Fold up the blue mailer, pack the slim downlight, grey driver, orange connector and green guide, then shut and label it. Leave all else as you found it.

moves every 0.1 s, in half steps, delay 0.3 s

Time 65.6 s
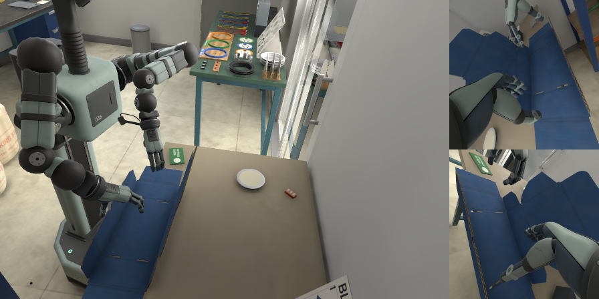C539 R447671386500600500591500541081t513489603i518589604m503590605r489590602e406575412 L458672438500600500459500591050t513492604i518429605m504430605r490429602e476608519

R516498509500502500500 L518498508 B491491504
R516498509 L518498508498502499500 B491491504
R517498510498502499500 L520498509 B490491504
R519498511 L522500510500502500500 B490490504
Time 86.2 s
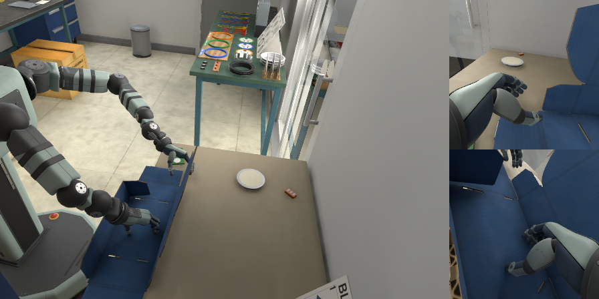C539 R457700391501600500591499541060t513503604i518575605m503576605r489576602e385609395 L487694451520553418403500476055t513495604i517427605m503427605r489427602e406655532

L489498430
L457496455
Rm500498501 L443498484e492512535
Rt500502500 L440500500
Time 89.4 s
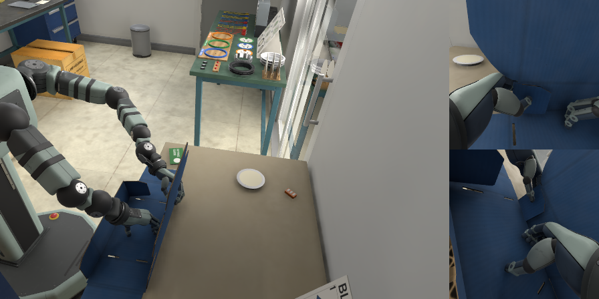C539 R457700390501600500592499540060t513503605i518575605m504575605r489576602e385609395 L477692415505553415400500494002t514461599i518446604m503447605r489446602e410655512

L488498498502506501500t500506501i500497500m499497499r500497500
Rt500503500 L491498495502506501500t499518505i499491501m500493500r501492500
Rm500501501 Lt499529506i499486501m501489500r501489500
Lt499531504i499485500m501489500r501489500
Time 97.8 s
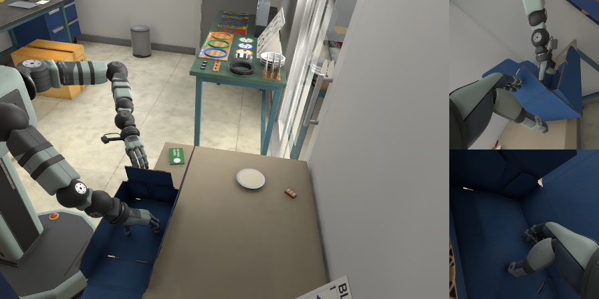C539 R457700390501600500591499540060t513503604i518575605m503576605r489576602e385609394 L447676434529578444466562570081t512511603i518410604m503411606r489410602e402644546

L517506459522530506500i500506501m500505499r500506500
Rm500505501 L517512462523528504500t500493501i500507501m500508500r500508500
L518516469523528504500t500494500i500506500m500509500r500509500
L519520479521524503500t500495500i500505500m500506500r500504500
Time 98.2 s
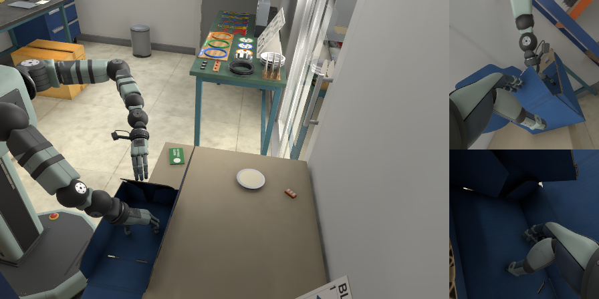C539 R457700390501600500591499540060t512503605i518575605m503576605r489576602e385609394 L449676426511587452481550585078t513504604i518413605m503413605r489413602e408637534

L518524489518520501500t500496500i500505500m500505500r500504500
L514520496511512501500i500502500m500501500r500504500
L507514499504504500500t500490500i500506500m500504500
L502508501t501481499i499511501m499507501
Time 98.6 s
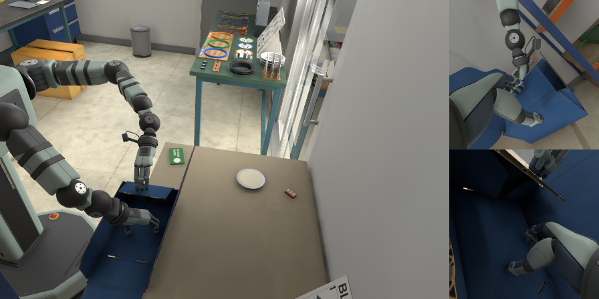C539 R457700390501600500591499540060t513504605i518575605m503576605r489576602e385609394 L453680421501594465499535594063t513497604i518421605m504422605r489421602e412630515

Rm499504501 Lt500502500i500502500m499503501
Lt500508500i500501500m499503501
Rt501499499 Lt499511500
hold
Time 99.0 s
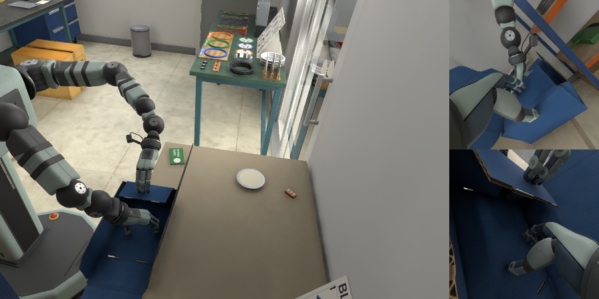C539 R457700390501600500591499540060t513504605i518575605m503576605r489576602e385609394 L454681421500594466501534594047t513485604i517426606m504424605r489425602e412630513

Rt502499499m500503500 L501508507504502500500
Rt502499500 L504508514509504500500m500503500
L505510519512506500500
Rm500503501 L504510521512506500500m500506500
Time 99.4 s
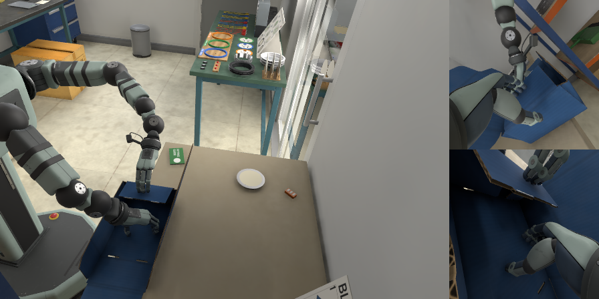C539 R457700390502600500591498541061t513503604i518575605m503576605r489576602e385609394 L454681421500594467501533594059t512496605i518426605m503424605r489425602e412630513

L502510522509504500500m500506500
Rt501499501 L502510522506502501500t500499500m500508500
L502512522506502501500
L503514520506502501500m500509500
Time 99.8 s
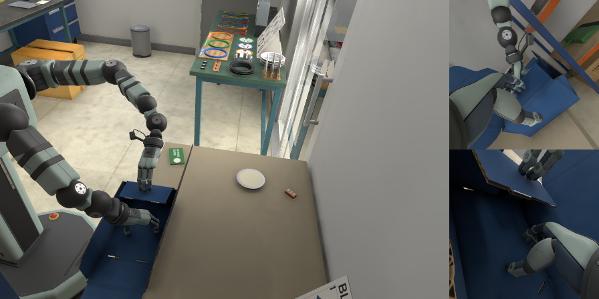C539 R457700390501600500591499541061t513503604i518575605m503576605r489576602e385609394 L455681424499596472506528596060t512497605i518425605m503422605r489425602e412628512

Rm500502501 L501514514
Lm500509500
Lm500509500
hold
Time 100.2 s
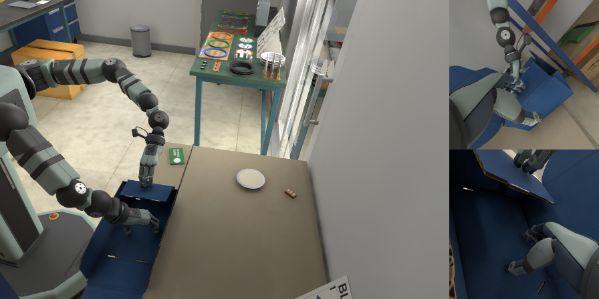C539 R457700390501600500591499540060t513503605i518575605m503576605r489576602e385609394 L455681428499597474507526596059t512496605i518425605m503423605r489425602e412627512

Lm500509500
Lm500510500
hold
Rt501499499
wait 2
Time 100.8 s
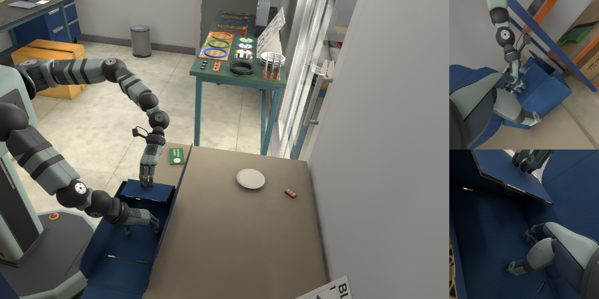C539 R457700390501600500591499540060t513503605i518575605m503576605r489576602e385609394 L455681428499597474508526596058t512496605i518426605m503424605r489425602e412627513

L499516502
L499520502
L499522502m501506501
Rm499501500 L498524503
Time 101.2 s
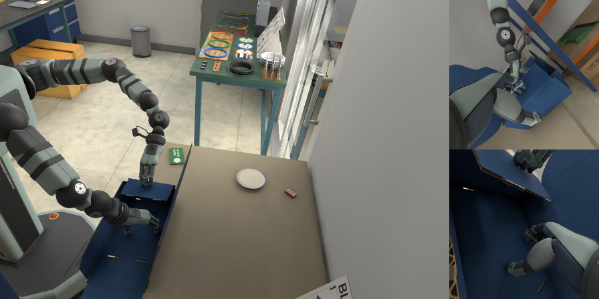C539 R457700390502600500591498540061t513503604i518575605m503576605r489576602e385609394 L455681428499597474507526596057t512496605i518426605m503427605r489425602e412627513

Lm501505501
Rt501499501 L498522503
Rt501499501 Lm500506501
Rm500501501
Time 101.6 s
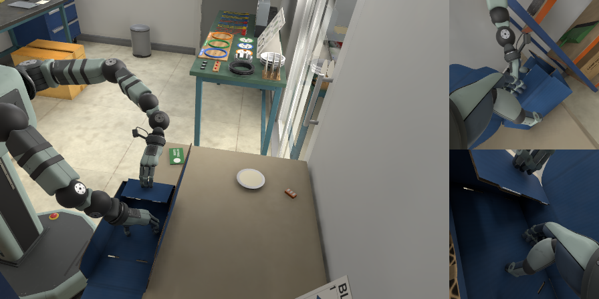C539 R457700390502600500591498540061t513503604i518575605m503576605r489576602e385609394 L456682428499596474508526596057t512496605i518426605m504426605r489425602e412627513

hold
hold
L496518491503500502500t500499500i500502500m500505500r500501500
L495520481499500502500t500497500m500502500r500502500
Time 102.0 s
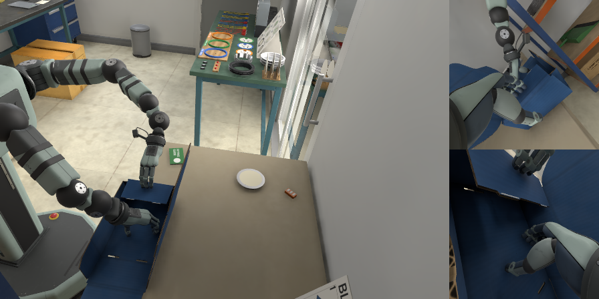C539 R457700391501600500591499541061t512503605i518575605m503576605r489576602e385609394 L456682428499596473508527596058t512496605i518426605m504424605r489425602e412627513

Rm501501501 L494518474496500502500t501488500i500507500m500504500
L494514474t501478498i500512500m500507500r500503500
L494512474499500502500t502470494i500518498m500510499
Rt501500500 L494516474502502501500t500508500i500497500m500501500
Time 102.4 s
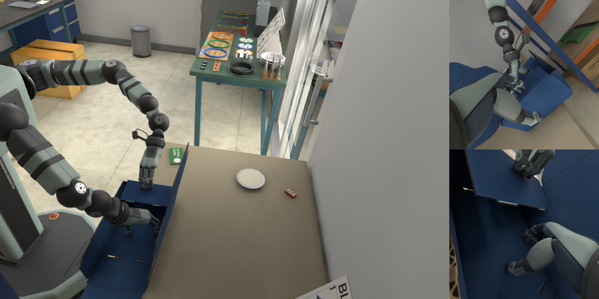C539 R457700391501600500591499541061t513503605i518575605m503576605r489576602e385609394 L455684425499596472508528596055t512494605i518427605m504425605r489426602e412629511

L496524479507504499500t499517501i500492500
L496528479513506498500t499517501i500489501
L498520487510504499500t500510500i500493501
Lt500502500i500496500
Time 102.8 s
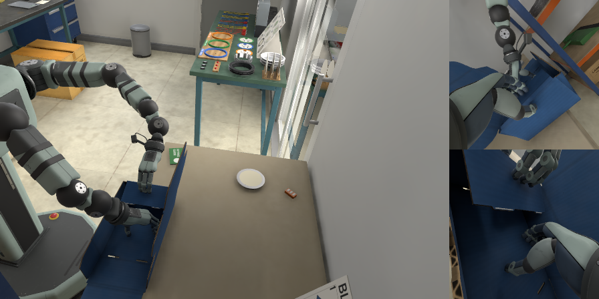C539 R457700391501600500592499540061t512502605i518575605m503576605r489576602e385609394 L455684421497596471509530595038t513483604i518434605m504431605r489428602e412630506

Rm500501500 Lt500498500i500501500
Li500503500m500501501
Li500503500
Lt500497500i500501500r500501500
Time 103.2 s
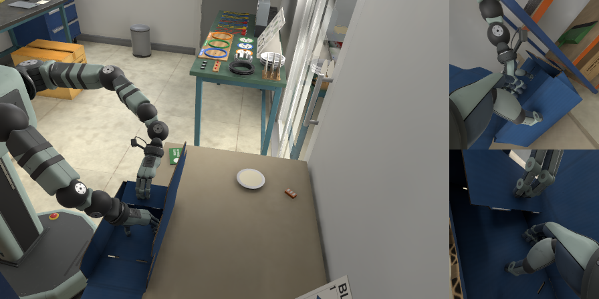C539 R457700390501600500591499540061t513503605i518575605m504576605r489576602e385609394 L455686419498597475511525596056t513496605i518425606m504428604r489428602e412630503

Lt500493500i500503500m500502501r500504500
hold
Rt500501500 Lm500502500
hold
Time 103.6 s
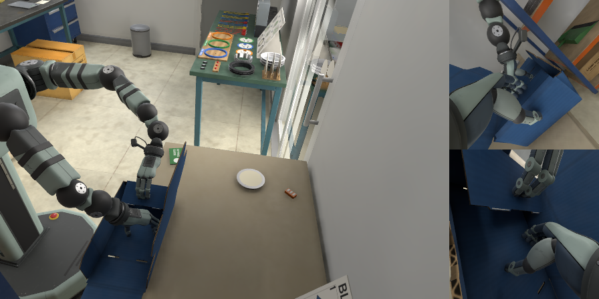C539 R457700390501600500591499540061t513503605i518575605m504576605r489576602e385609394 L455686419498597475511525596053t513493605i518427605m504428605r489429602e412630503

hold
Rm500500501 L497518501512500500500r500501500
L499526502522500498500
L498530503524500498500
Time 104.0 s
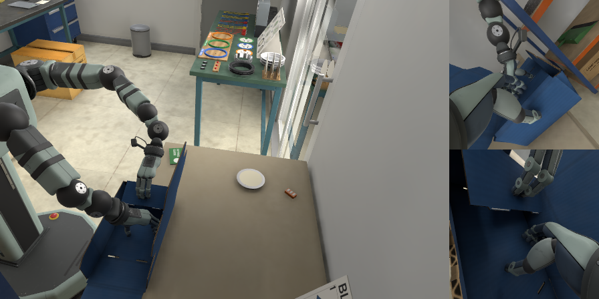C539 R457700390501600500591499540061t513503604i518575605m504576605r489576602e385609394 L455686419498597475511525596051t512492605i518428606m504428605r489432602e412630503

L501524503519500499500t500494500i500504500m500504501r500502500
L501522507514500499500t500494499i500504499m500504500
L501522507513498498500i500505500m500504500
Rt500501500 L502520508512498500500t500495499i500504500m500504500r500502500
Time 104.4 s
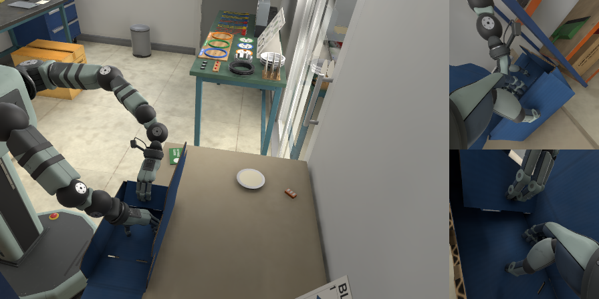C539 R457700390501600500591499540061t513503604i518575605m503576605r489576602e385609394 L455690420499599486512515598047t513489605i518429605m504429605r489432602e411628498

L504520509509500500500t500497500r500503500
L507522511507500499500
Rm500499501 L509526512507498499500
L511528513509498500500m500504500
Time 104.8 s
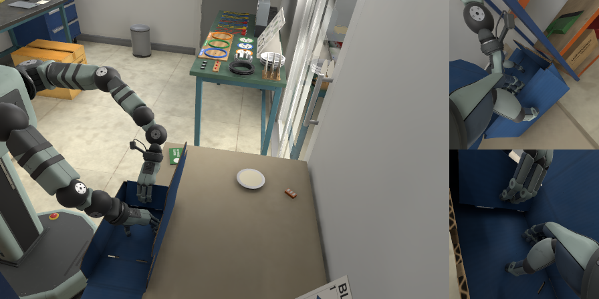C539 R457700390501600500591499540061t513503604i518575605m503576605r489576602e385609394 L455692421500600494512506599039t513484604i518433605m504432605r489434602e411627494

R496514500m500498501 L513530514509498500500
Rt500499500 Lt500498500m499504500r500501500
Rm500497500
Rt500498500 L507526516r500501500
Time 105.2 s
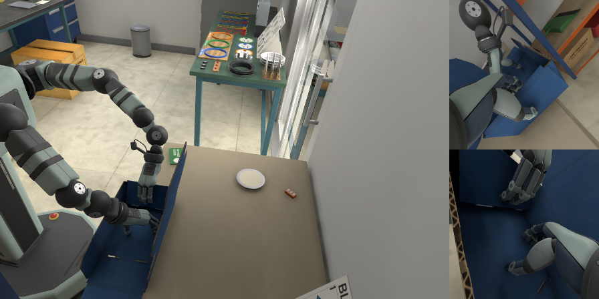C539 R457700390501600500591499540060t513504604i518575605m503577606r489576602e385609394 L456693421500600497513503599038t513483604i518432605m504432605r490435602e410628491

Rm500496500
Lr500501500
Rt500498500
Rm500496500 Lm500505500
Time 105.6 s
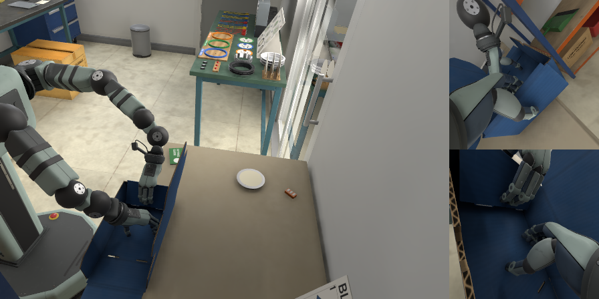C539 R457700390501600500591499541060t513504604i518575605m503577605r489576602e385609394 L456693421500600497514503599039t513483604i518431605m504430605r490433602e410628490

Lr499501500
hold
Rm500496500
Rt500498500 Lr500501500
Rm500496500
hold
Lr500501500
hold
hold
Rt500497500m501497501
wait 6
Rm500498500
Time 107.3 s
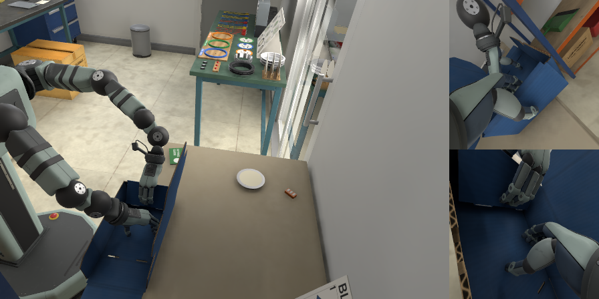C539 R457700390501600500591499540060t513503604i518575605m503575605r489576602e385609394 L457694421500600497514503599040t513482604i519430605m504430605r490432602e410628490

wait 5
Rm500499500
hold
hold
hold
Rm500499501
hold
hold
hold
L506520513516496500500
L505518512526496499500
L506514510530496496500e483506440
L506514510527496497500e481510445
L505514515512496500500e492508482
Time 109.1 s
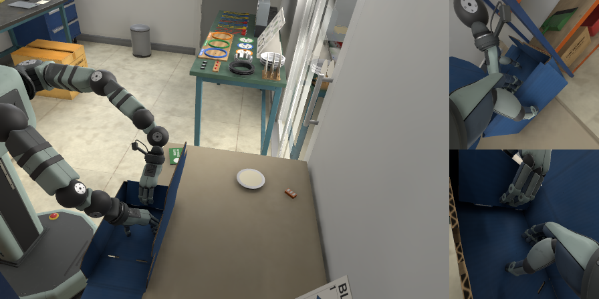C539 R457700390501600500591499540060t513503604i518575605m503575605r489576602e385609394 L457693421500600502514498599040t513482604i519430605m504429605r490432602e409628488

L506516517493496501500
Rt499497500 L505516519482496504500
L505512519480496503500
Rm500501500 L505510516480496503500
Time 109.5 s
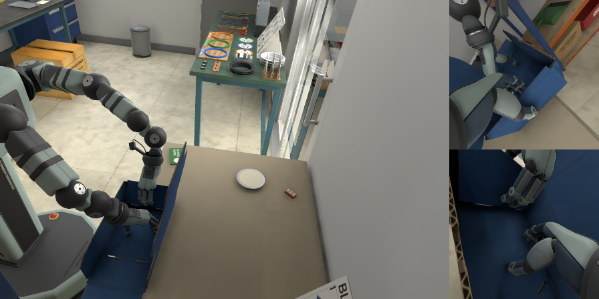C539 R457700390501600501591499541060t513503604i518575605m504575605r489576602e385609395 L457693421502599511513489599040t513482604i519430605m504429605r490432602e406627480

L504508514478498502500r500501500
L505506512477498503500
L505504512478498502500
R499500502500500500500 L499500502500500500500
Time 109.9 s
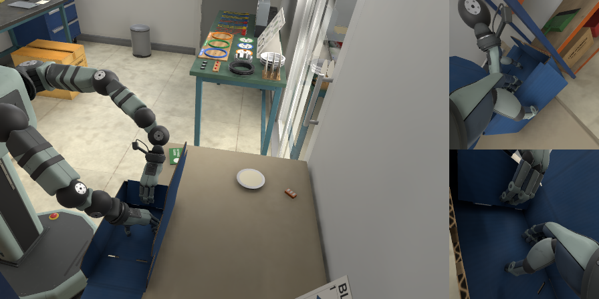C539 R457700391501600501591499541060t513503605i518575605m504575605r489576602e385609395 L457693422499600495512505599039t513482604i519430605m504430606r490432602e410629491

hold
Rt499499500m499501501 L497498498t500499499
Rt500501500 Lt501492499i500505500m500505500
Rt500502500 Lt501491498r500501500
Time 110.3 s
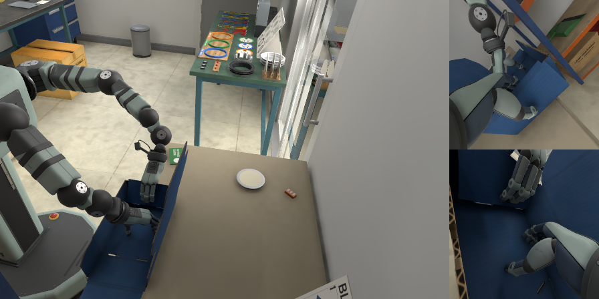C539 R458700391501600500591499541062t512501605i518575605m504575605r489576602e385609395 L457694422498599489513511598038t513484605i518433605m504432605r490432602e411630495

Lt501490498i500506499m500505499
Lt501489498i499507499m500506499r500501500
Lt501488498i499508499r500501500
Lt501487497m500506499r500502500
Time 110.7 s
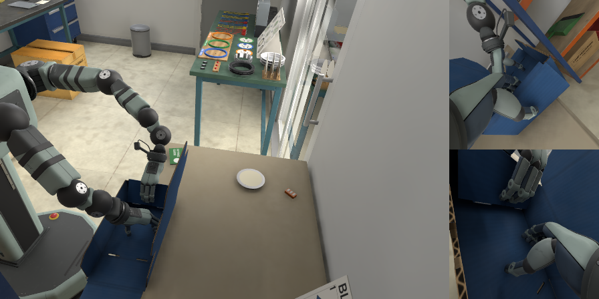C539 R457700391501600501591499541061t512502605i518575605m503576605r489576602e385609395 L457694422498599489513511599036t513482604i518434606m504433606r490433602e411630496

L498502503503498499500t501485497i500508499m500507499
L500504509505498498500
L500506509513498498500t501484496i500510498m500508498r500502500
L500506504519498499500
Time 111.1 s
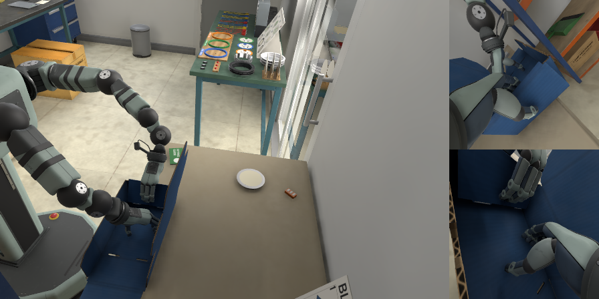C539 R457700391501600501591499541061t512503605i518575605m503576605r489576602e385608395 L457694422498599489513511599034t513481604i518435605m503434606r490434602e411630496

L498506503517498498500t502484495i499512498m500509498
R498500499 Lt502482495m500509498r500502500
Rm500499500 L499506506
Lt502480493i500512498m500509498r500502500
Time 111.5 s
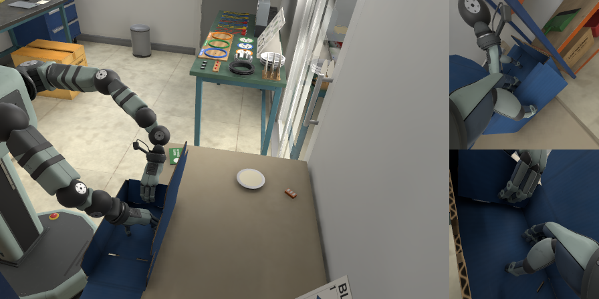C539 R457700391501600501591499541061t512503605i518575605m503577606r489576602e385609395 L457694423500600498512502599031t513479604i518436605m503435605r490436602e410628493

Rm500499499 Li500513498m500510498r500503500
L500512504t502479493
Rm500499500 L500522504
L501532503t502483495i499510498m500508498
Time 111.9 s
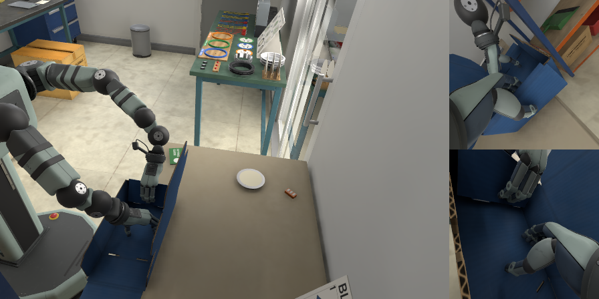C539 R457700391501600501591499541061t512503605i518575605m503577605r489576602e385609395 L457694423500600499512501599031t513479604i518436605m503435605r490436602e410628491

L501540503t501487496i499507499m500506499
L502546504t501489497
L502552504t501491498i499505500m500505500
L502552505t501491499i500505500m500505500
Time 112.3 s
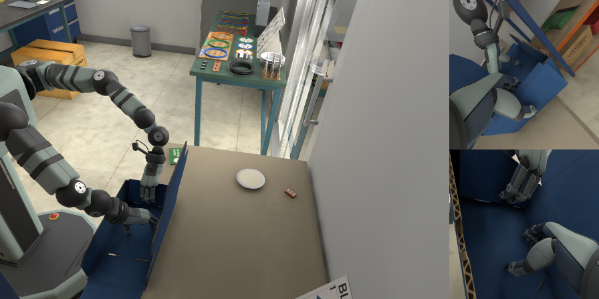C539 R457700391501600500591499541061t512503605i518575605m503576605r489576602e385609395 L457695423501600498512502599030t513480604i518438605m503437605r490438602e410629491

L500546509t500491499i500505500m500505500r500501500
L497544510r500501500
L497546510t500490499i500505500
L497548510t500491499
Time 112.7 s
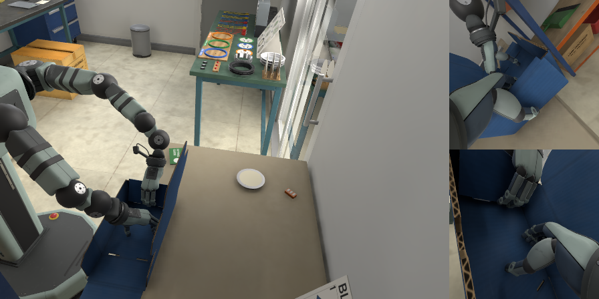C539 R457700390501600500591499540061t512503605i518575605m503576605r489576602e385609394 L458697422501600498512502599035t513484604i518436605m503436604r490437602e410631489

Lr499500500
Li499505500
hold
Lm500504501
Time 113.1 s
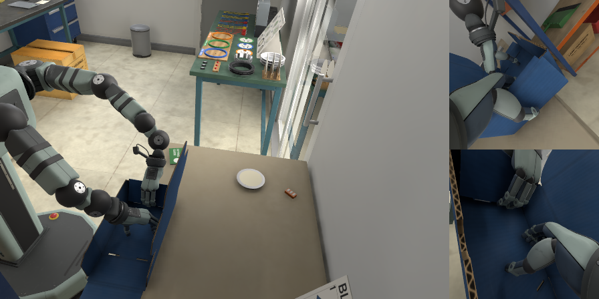C539 R457700391501600500591499541061t512503605i518575605m503576605r489576602e385609394 L458698422502600497512503599036t513485604i518436605m503436604r490437602e410632489

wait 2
L503502499500500500500i500506499
Lt500492499m500505500r500501500
hold
Li500505500
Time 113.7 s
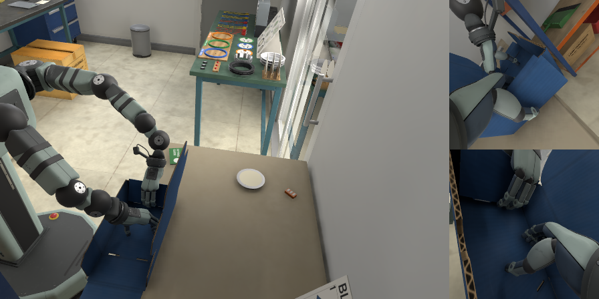C539 R457700391501600500591499540061t512503605i518575605m503576605r489576602e385609394 L458698422502600497512503599037t513484604i517434606m503435605r489436602e410632489

hold
Rm500501500
L497498501500500500500i500505499
hold
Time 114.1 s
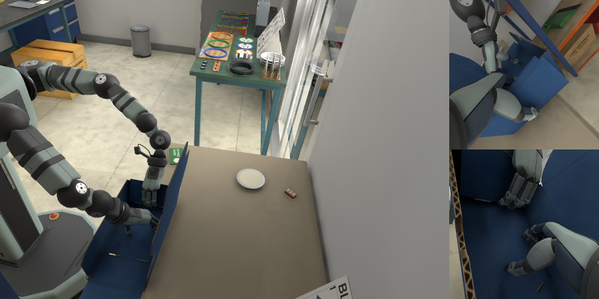C539 R457700391501600500591499540061t512503605i518575605m503576605r489576602e385609395 L459697421502600496512504599037t513485604i518435606m503436605r489436602e410631490

L497500501
hold
hold
hold
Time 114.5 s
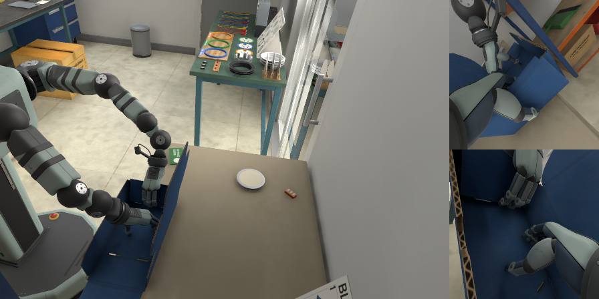C539 R457700391501600500591499540061t512503605i518575605m503576605r489576602e385608395 L459697421501600495513505599037t513485604i518435605m503436605r489436602e410631490

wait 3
R497506501 Lt501486498i499507499m500506499
R497510501m501500500 L496502502t501485497i500508499
R497510501 L494516506500500500500t500495500i500503500m500502500
Rt500501500 L492528509499502502500t500501500i501500500m501500500r501500500
Rm500500501 L492522509500502504500i500499500m500499500r500499500
Rt500501500 L496512507500502504500t500502500r500499500
L499492502496502502500i500499500m499500500r500501500
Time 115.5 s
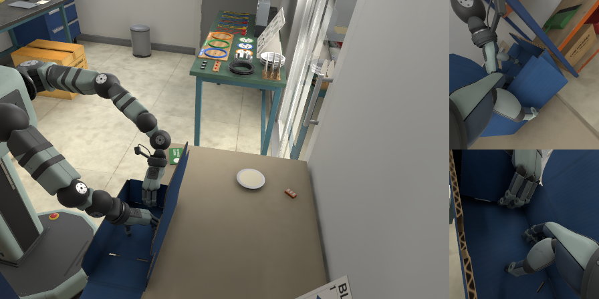C539 R457700391501600500591499540061t513502604i518575605m504576605r489576602e385609395 L459698422502600494513506599037t513485605i518435606m503435605r489436602e410631491

Rt500502500 L499482502492500502500t500503500m500499500
Rt500503500 L499478502490500501500t501507500i500496500m500495500r500498500
L501476503488498500500t501507500i500496500m500495500r500498500
L501474503486498501500t500506499m500496499r501499500
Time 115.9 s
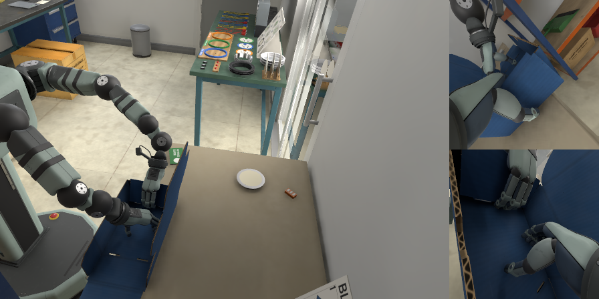C539 R458700391501600500591499541062t513501604i518575605m504575605r489576602e385609395 L458699422499600492515508599041t512487605i518432606m503433605r489431602e411633491

R494506499 L500476504485500503500t500503500
R496476500m499500500 L498488503490500501500t499500500
R496440500t499502500 Lt500498500i499501499m500501500
R497414501t499500500 Li499502499m500502500
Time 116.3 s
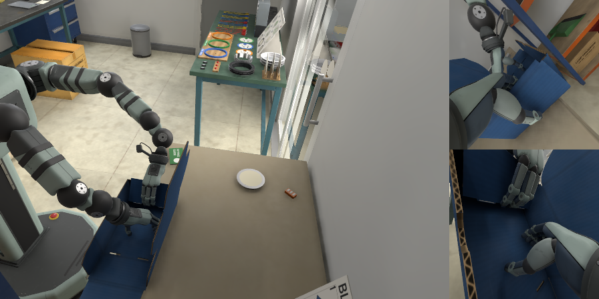C539 R458700391501600500591498541061t513503604i518575605m504576605r489576602e385609395 L458695422498599483514517598054t513494604i518427606m503427605r489428602e411633496

R491410504500502500500t500498500i500501500
R479426509500512496500t500496500i500503500m500502500r500503500 Li500502500
R468446516501522489500 Lm500502500
R458458522503530486500
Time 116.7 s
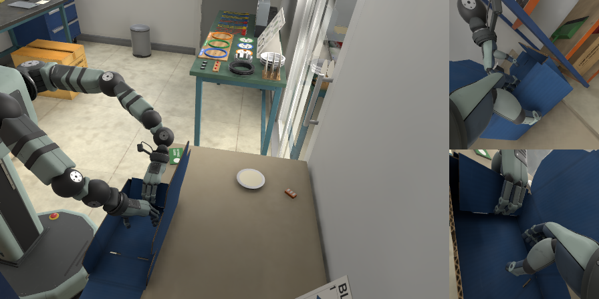C539 R457688391501600500591499540059t512504604i518575605m503576605r489576602e382602396 L458694422498598480514520597052t513493604i517428605m503427605r490428602e412633498

R451464525504532484500e454446548
R450468527504534484500e450450539 Lt500498501
R452472528502532485500e449456533
R457480540502528488500e454464529 Li501501501m501502501
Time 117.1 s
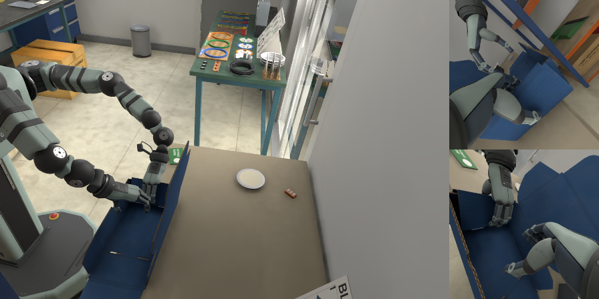C539 R451677394509600501597491524065t512501604i518578605m503578605r489579602e374589403 L458694422498598480514520597052t513493604i517428605m503428605r490428602e412633498

R463490557501522489500e465474526 Lt500499500i501502501m501501501r500501500
R474506577e481488517 Lt500493499i500505500m500502500r500505500
R484520592e501502510 Lt501484498i499510499m500504499r500506500
R489528600e514512508 Lt502475496i499514498m500507498
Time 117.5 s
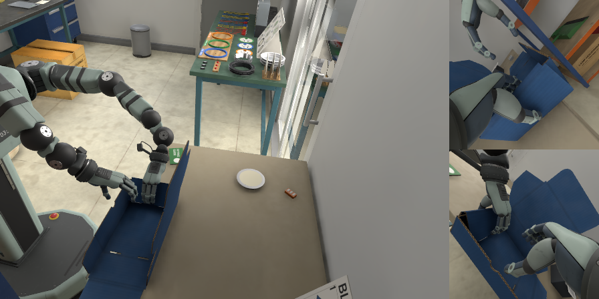C539 R442672402519598501598480503065t512501604i518578605m503578605r489579602e363579411 L458694422498598480514520597052t513493605i518429605m503429606r490428602e412633498

R490526595e519516506 L498498499t501486498i500508499m500504499
R492514562e517514503 Li500508499m500506500r500503500
R496502523e510508499 Lt499500500m500505500r500506500
R496500502 Lt499501501i500506500r500508500
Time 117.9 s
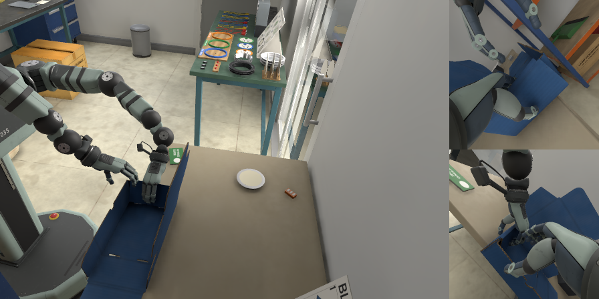C539 R439676421521598500598479500065t512501604i518578605m503578605r489579602e361578414 L458694422497598480514520597031t514479603i517436605m504434604r490434602e412633498

Lt499501500i500504500m500501500
Lt499500500i500502500
Lt499500500i500501500r499500500
L496498502
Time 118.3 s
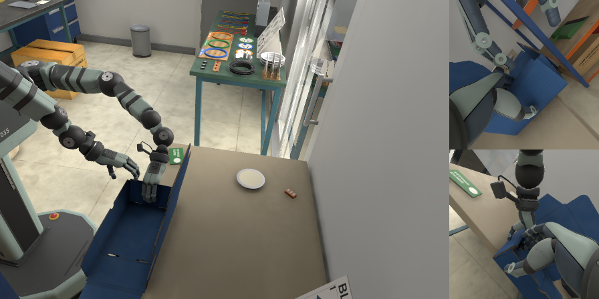C539 R438677426521598500598479500065t512501604i518578605m503578605r489579602e362579415 L458694422498598480514520597030t513482604i517440605m504439604r490441603e412633498

R498498499 L495498504i500499500
Lt500499500m500499501r500501500
Lt501500500
hold
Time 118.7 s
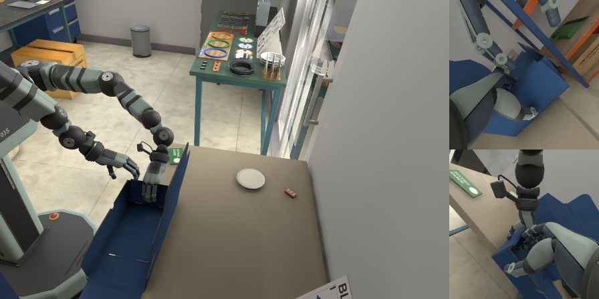C539 R438677426521598500598479500065t512501604i518578605m503578605r489579602e362579415 L458694422498598480514520597033t512484605i517439605m504438605r489440603e412633498

hold
Lt500499500
R497506501
R496516502e517514494
